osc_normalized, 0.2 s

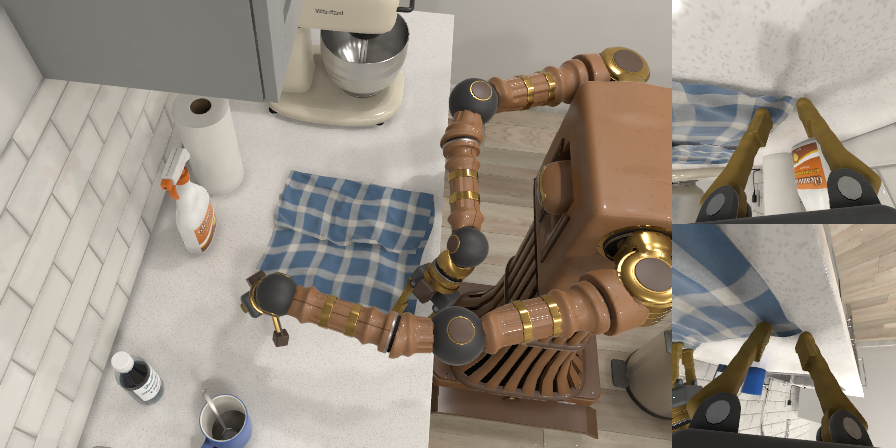R 408 271 19, 40 39 -83, -71 71 -1, 33. L 705 260 19, 33 -34 -88, 71 70 -1, 33. Camera 487 723 1118, 7 -51 -86, -99 -14 0

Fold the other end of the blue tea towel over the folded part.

[0.008, -0.004, 0.002, 0.000, 0.000, 0.000, 0.44, -0.003, -0.007, 0.002, 0.008, 0.006, -0.003, 0.45]
